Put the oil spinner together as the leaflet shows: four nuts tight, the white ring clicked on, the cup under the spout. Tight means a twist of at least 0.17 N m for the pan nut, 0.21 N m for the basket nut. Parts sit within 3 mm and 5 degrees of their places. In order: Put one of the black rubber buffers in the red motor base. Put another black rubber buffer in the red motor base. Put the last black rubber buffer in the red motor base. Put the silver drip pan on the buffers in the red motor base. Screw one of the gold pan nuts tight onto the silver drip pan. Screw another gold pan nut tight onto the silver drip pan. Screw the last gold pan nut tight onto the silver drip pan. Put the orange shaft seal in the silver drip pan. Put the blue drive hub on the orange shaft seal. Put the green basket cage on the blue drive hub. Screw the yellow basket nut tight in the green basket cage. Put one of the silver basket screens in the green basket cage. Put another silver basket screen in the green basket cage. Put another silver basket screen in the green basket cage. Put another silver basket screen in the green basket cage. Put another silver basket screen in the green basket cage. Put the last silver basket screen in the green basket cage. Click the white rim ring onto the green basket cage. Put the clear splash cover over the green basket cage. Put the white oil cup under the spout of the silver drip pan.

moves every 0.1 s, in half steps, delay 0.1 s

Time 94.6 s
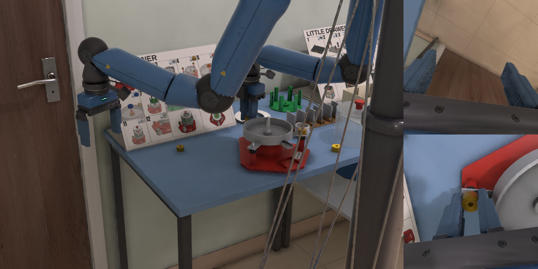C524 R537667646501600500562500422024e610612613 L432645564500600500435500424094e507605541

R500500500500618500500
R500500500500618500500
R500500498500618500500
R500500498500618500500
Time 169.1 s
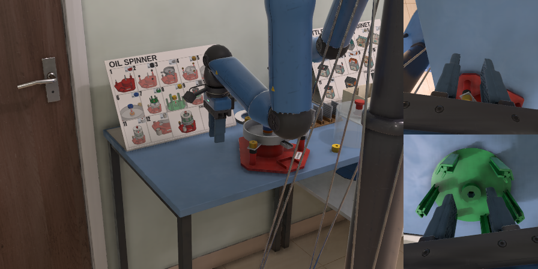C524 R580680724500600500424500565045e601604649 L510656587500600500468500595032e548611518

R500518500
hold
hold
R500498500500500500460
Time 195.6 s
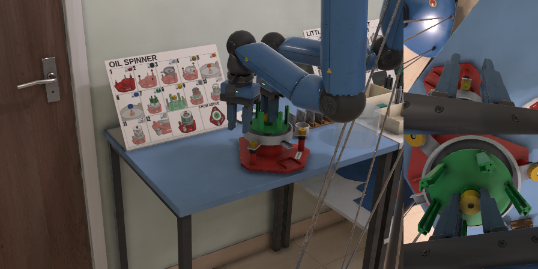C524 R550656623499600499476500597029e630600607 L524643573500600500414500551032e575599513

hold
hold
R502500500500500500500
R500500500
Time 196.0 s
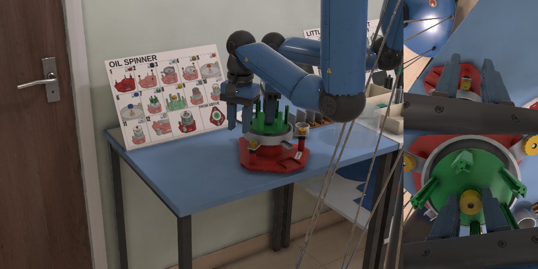C524 R551657623499600500495500600041e630600607 L524643574500600500414500551032e575599513

hold
hold
R500500500500454500500
R500500500500406500500
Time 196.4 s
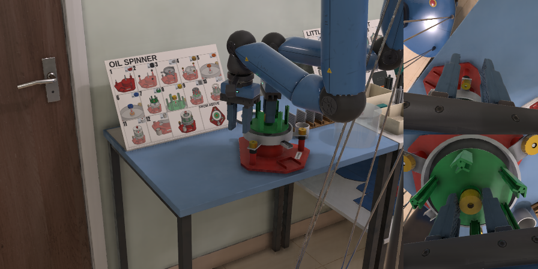C524 R551657623499600500490500600035e630600607 L524643573500600500414500551032e575599513

R500500500500390500500
R500498500500390500500
R500498500500390500500
R500500500500390500500
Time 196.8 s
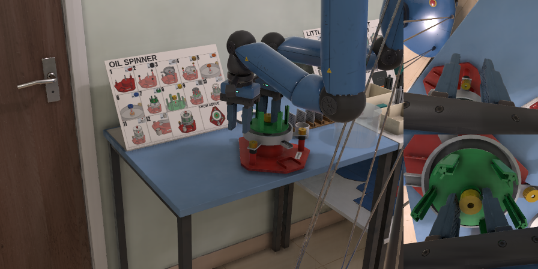C524 R551656623499600499420500560035e629600607 L524643573500600500414500551032e575599513

R502500500500388500500
R502498500500390500500
R500498500500390500500
R500500500500390500500
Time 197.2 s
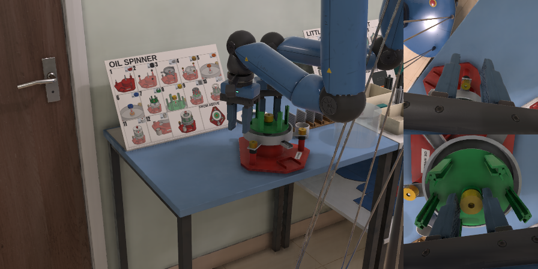C524 R551656623500600499402500481035e629599607 L524643573500600500414500551032e575599513

R500500500500390500500
R500498500500390500500
R500498500500390500500
R500500500500390500500
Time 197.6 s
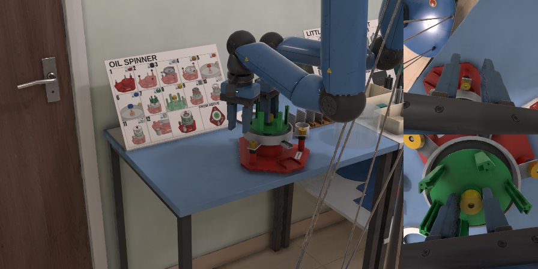C524 R551656623501600499449500414035e628599607 L524643573500600500414500551032e575599513

R500500500500390500500
R500500500500390500500
R500498500500390500500
R500498500500390500500
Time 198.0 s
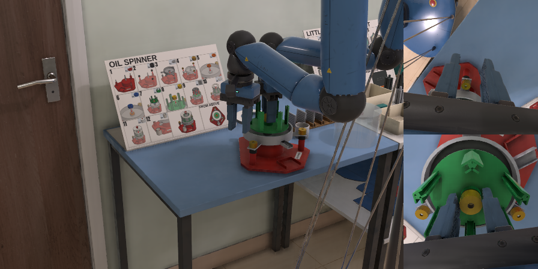C524 R551656623501600500530500404035e628599607 L524643573500600500414500551032e575599513

R500500500500388500500
R500500500500390500500
R500500500500390500500
R500500500500390500500
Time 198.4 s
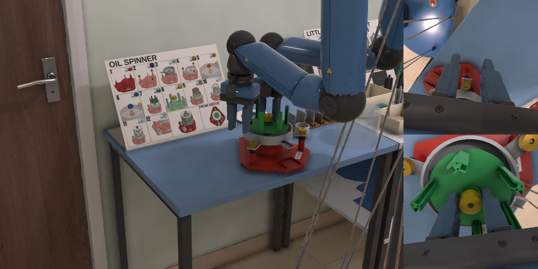C524 R551656623501600501595500469035e629599607 L524643573500600500414500551032e575599513

R500498500500390500500
R500498500500398500466
R500500500500436500500
hold
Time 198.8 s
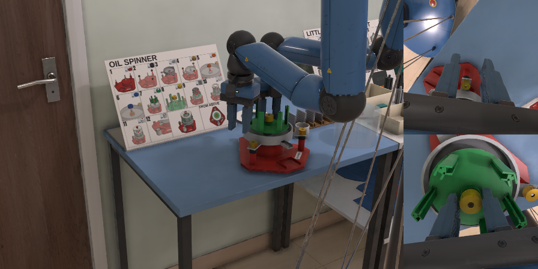C524 R551656623500600501594499534033e629599607 L524643573500600500414500551032e575599513

hold
R500500500500500502500
hold
R500500500500500500500
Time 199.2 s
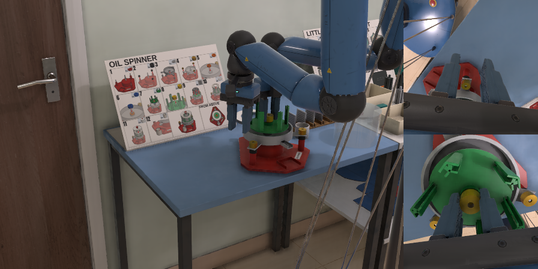C524 R551656623499600501593500538028e629600607 L524643573500600500414500551032e575599513

hold
hold
R500500500500546500500
R500500500500594500500
R500500500500610500500
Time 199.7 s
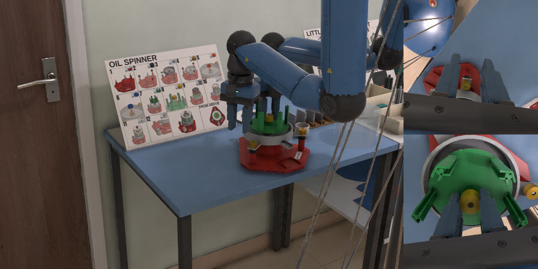C524 R551656623500600502599500514027e629600607 L524643573500600500414500551032e575599513

R502500500500610500500
R502500500500610500500
R502500500500610500500
R502500500500610500500
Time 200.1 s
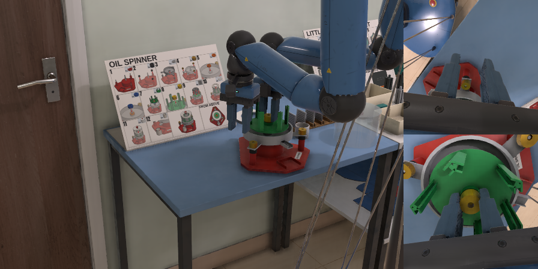C524 R551656623501600501577500436027e629599607 L524643573500600500414500551032e575599513

R502500500500612500500
R502500500500612500500
R500500500500610500500
R500500500500610500500
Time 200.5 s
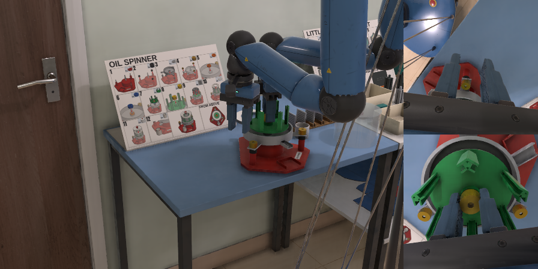C524 R551656623501600500503500400027e628599607 L524643573500600500414500551032e575599513

R500500500500610500500
R500500500500610500500
R500500500500610500500
R500500500500612500500
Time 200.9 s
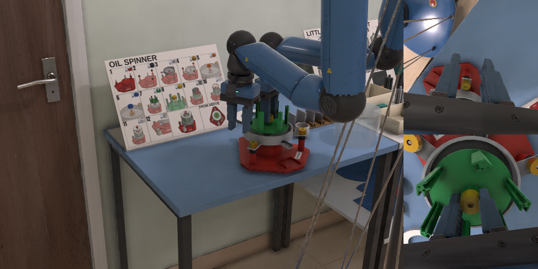C524 R551656623501600499428500431027e628599607 L524643573500600500414500551032e575599513

R500500500500610500500
R500500500500610500500
R500500500500610500500
R500500500500610500500
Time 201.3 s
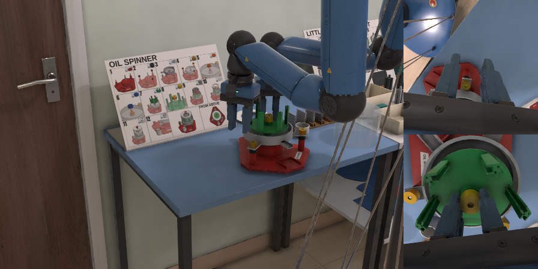C524 R551656623500600499400500508027e629599607 L524643573500600500414500551032e575599513

R500500500500610500500
R500500500500610500500
R500500500500612500500
R500500500500612500500
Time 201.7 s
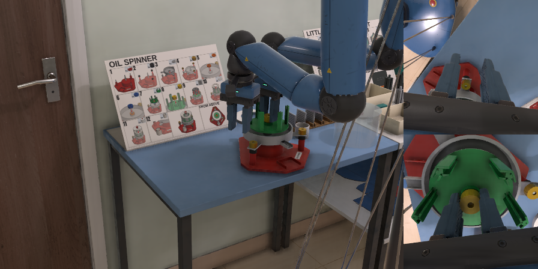C524 R551656623499600499439500579027e629600607 L524643573500600500414500551032e575599513

R500500500500602500515
R500500500500564500508
hold
hold
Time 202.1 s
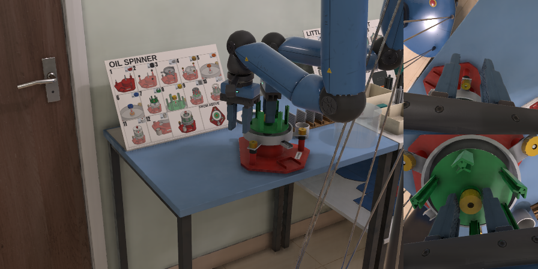C524 R551657623498600500495500600042e630600607 L524643573500600500414500551032e575599513

hold
hold
hold
hold
R500500500500454500500
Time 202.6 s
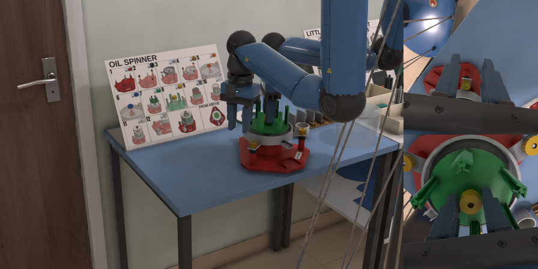C524 R551657623499600500494500600035e630600607 L524643573500600500414500551032e575599513

R500500500500408500500
R500500500500392500500
R500498500500390500500
R502498500500388500500
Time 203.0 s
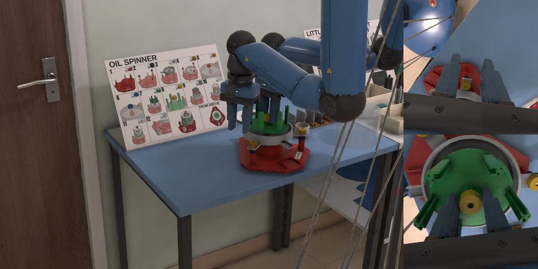C524 R551657623499600499435500576035e629600607 L524643573500600500414500551032e575599513

R502500500500388500500
R500500500500390500500
R500498500500390500500
R500498500500390500500
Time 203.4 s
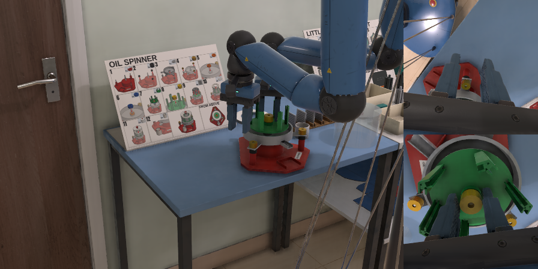C524 R551657623500600499400500502035e629600607 L524643573500600500414500551032e575599513

R500500500500390500500
R500500500500390500500
R500498500500390500500
R500498500500390500500
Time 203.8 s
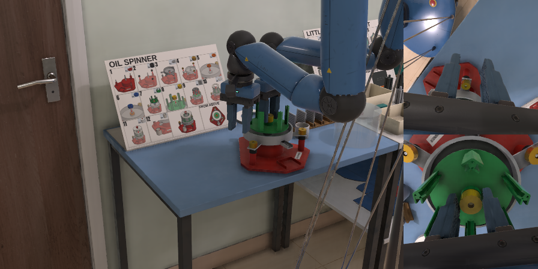C524 R551656623501600499432500427035e629599607 L524643573500600500414500551032e575599513

R500500500500390500500
R500500500500390500500
R500500500500388500500
R500498500500388500500
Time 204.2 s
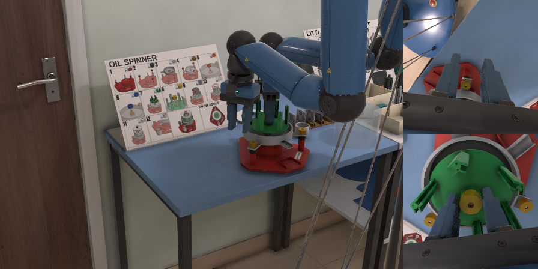C524 R551656623501600500509500400035e628599607 L524643573500600500414500551032e575599513

R500498500500390500500
R500500500500390500500
R500500502500390500500
R500500502500390500500
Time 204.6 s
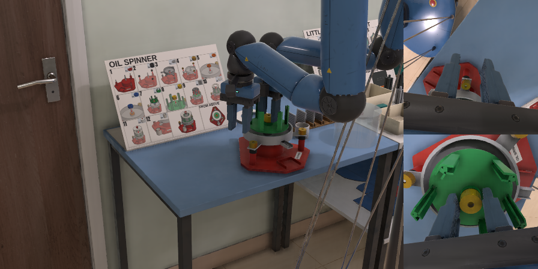C524 R551656623501600501581500441035e628599607 L524643573500600500414500551032e575599513

R500500500500390500500
R500498500500390500500
R500498500500396500465
R500500500500436500500
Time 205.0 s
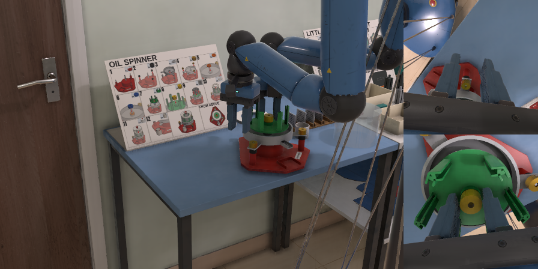C524 R551656623500600501598500520035e629599607 L524643573500600500414500551032e575599513

hold
hold
R502500500500500500500
hold
hold
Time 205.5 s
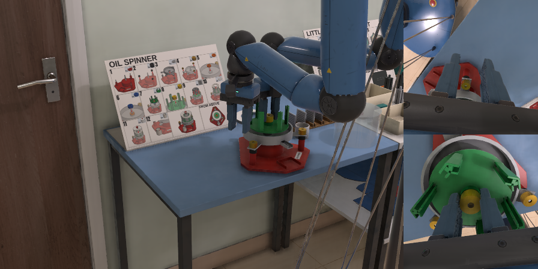C524 R551656623500600501593499538029e629600607 L524643573500600500414500551032e575599513

hold
R502500500500546500500
R502500500500594500500
R502500500500610500500
R502500500502610500500
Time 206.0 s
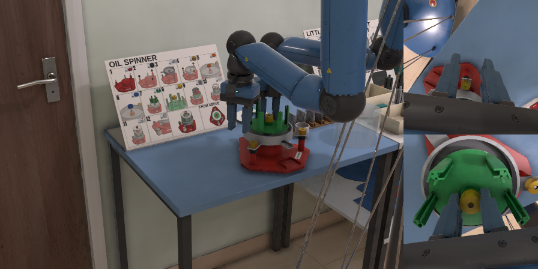C524 R551656623500600501600500504029e629599607 L524643573500600500414500551032e575599513

R500500500502610500500
R500500500500610500500
R500500500500610500500
R500500500500610500500
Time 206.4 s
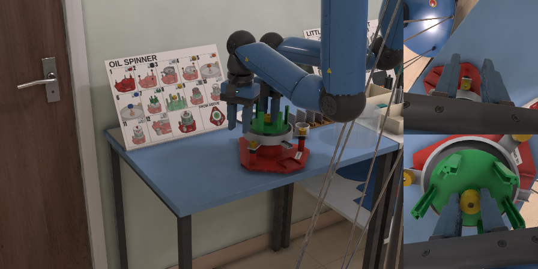C524 R551656623501600501570500428029e628599607 L524643573500600500414500551032e575599513

R500500500500610500500
R500500500500610500500
R500500500502610500500
R500500500502610500500
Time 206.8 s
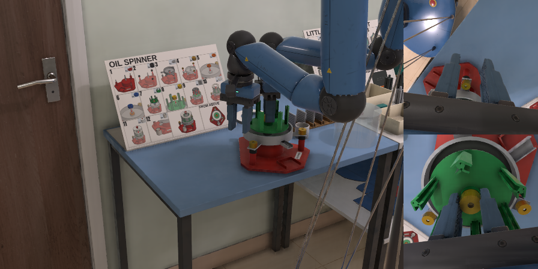C524 R551656623502600499493500400029e628599607 L524643573500600500414500551032e575599513

R500500500500610500500
R500500500500612500500
R500500500502612500500
R500500500500610500500
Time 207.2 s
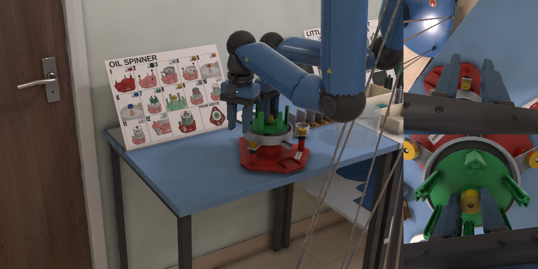C524 R551656623501600499421500439029e629599607 L524643573500600500414500551032e575599513

R500500500500610500500
R500500502500610500500
R500500502500610500500
R500500502500610500500
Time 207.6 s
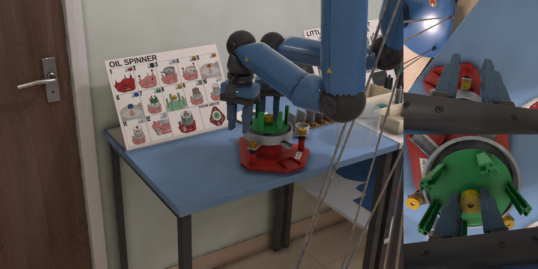C524 R551657623500600498402500518029e629600607 L524643573500600500414500551032e575599513

R500500502500610500500
R500500502500612500500
R500500502500612500500
R502500502500602500514
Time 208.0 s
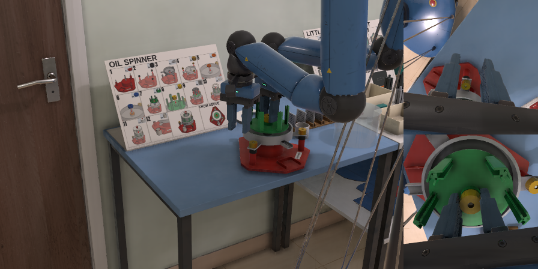C524 R550657623499600499448500585029e630600607 L524643573500600500414500551032e575599513

R502500500500564500506
hold
hold
R500500500500500500500
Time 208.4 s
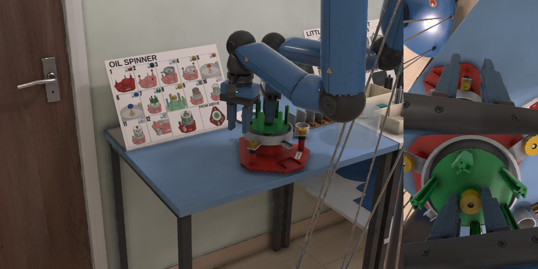C524 R551657623498600500495500600040e630600607 L524643573500600500414500551032e575599513

hold
hold
hold
hold
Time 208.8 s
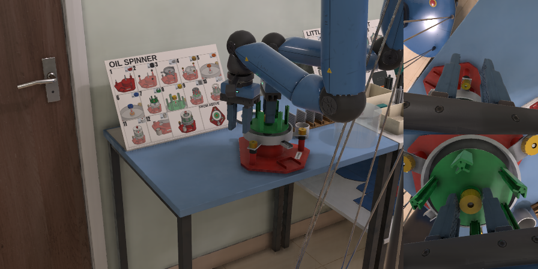C524 R551657623498600500495500600035e630600607 L524643573500600500414500551032e575599513

R500498500500454500500
R502498500500406500500
R502500500500390500500
R500500500500390500500
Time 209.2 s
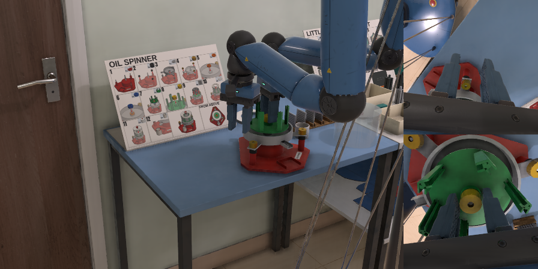C524 R551657623499600499452500588035e630600607 L524643573500600500414500551032e575599513

R500500500500390500500
R500500500500388500500
R500498500500388500500
R500498500500390500500
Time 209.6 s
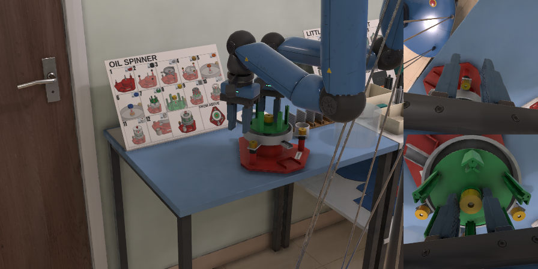C524 R551657623499600499402500522035e629600607 L524643573500600500414500551032e575599513

R500498500500390500500
R502500500500390500500
R502500500500390500500
R500500500500390500500
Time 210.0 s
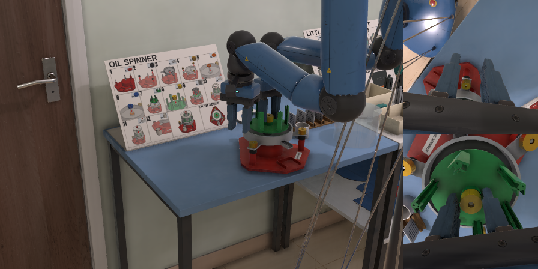C524 R551657623501600499418500442035e629599607 L524643573500600500414500551032e575599513

R500498500500388500500
R500498500502388500500
R500500500502390500500
R500500500500390500500
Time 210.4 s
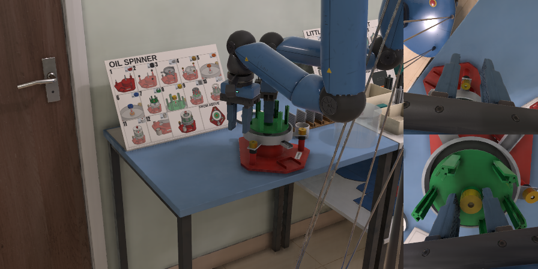C524 R551656623501600500489500401035e628599607 L524643573500600500414500551032e575599513

R500498500500390500500
R500498500500390500500
R500500502500388500500
R500500502500390500500
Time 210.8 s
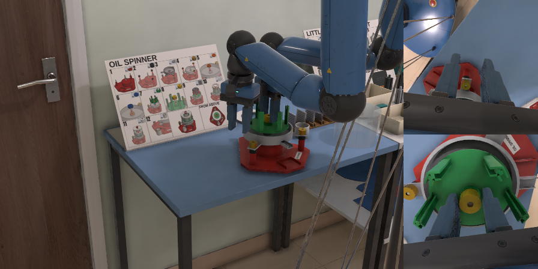C524 R551656623501600501567500426035e629599607 L524643573500600500414500551032e575599513

R500500500500390500500
R500500500500390500500
R500498500500390500500
R500498500500398500465
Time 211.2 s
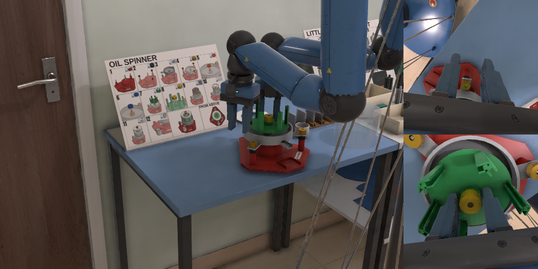C524 R551656623500600501600500500035e629600607 L524643573500600500414500551032e575599513

R500500500500436500500
R500500500500478500500
R500500500500496500500
hold
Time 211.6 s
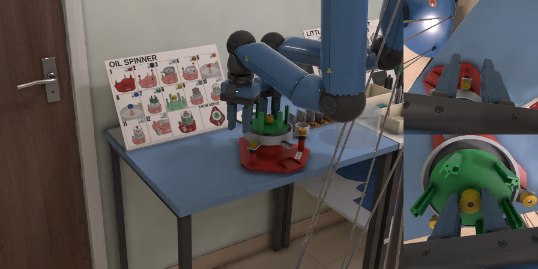C524 R551656623500600501592500538029e629600607 L524643573500600500414500551032e575599513

hold
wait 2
R502500500500548500500
R502500500500594500500
R502500500500610500500
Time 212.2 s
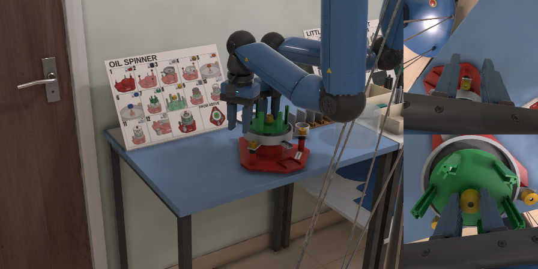C524 R551656623500600501597500525028e629600607 L524643573500600500414500551032e575599513

R502500500500612500500
R502500500500612500500
R500500500500612500500
R500500500500612500500
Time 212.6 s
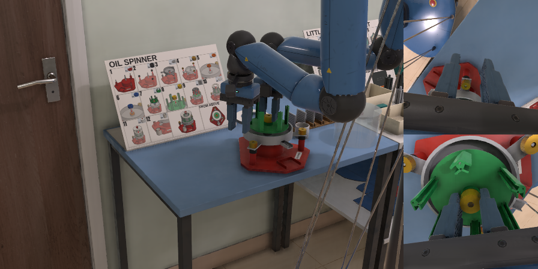C524 R551656623501600501583500444028e629599607 L524643573500600500414500551032e575599513

R500500500500612500500
R500500500500612500500
R500500500500612500500
R500500500500612500500
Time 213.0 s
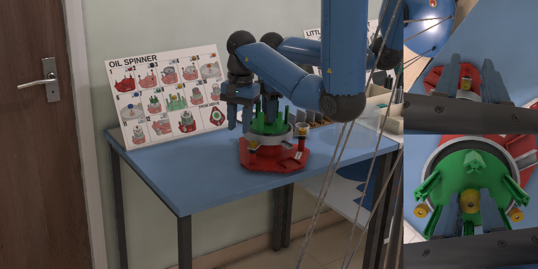C524 R551656623501600500502500400028e628599607 L524643573500600500414500551032e575599513

R500500500500612500500
R500500500500610500500
R500500500500610500500
R500500500500612500500
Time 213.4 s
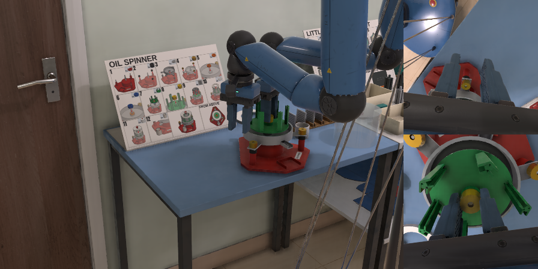C524 R551656623501600499427500432028e629599607 L524643573500600500414500551032e575599513

R500500500500612500500
R500500500500612500500
R500500500500612500500
R500500500500612500500
